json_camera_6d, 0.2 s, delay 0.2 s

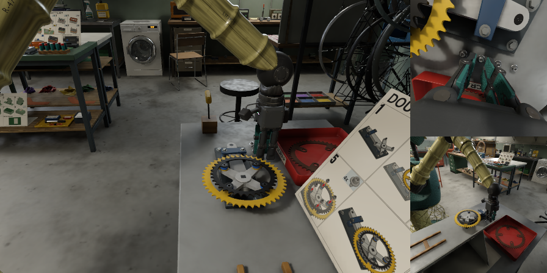R 167 41 752, 0 87 48, -7 -48 87, 22. Base. Camera 1312, 0 -87 -48
{"arm": {"position": [0.167, 0.041, 0.752], "rotation": [-0.998, 0.029, -0.061, -0.067, -0.483, 0.873], "gripper": 0.022}, "base": [0.000, 0.000, 0.000]}

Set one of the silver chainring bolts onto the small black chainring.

{"arm": {"position": [0.167, 0.044, 0.754], "rotation": [-0.998, 0.028, -0.061, -0.067, -0.483, 0.873], "gripper": 0.022}, "base": [0.000, 0.000, 0.000]}
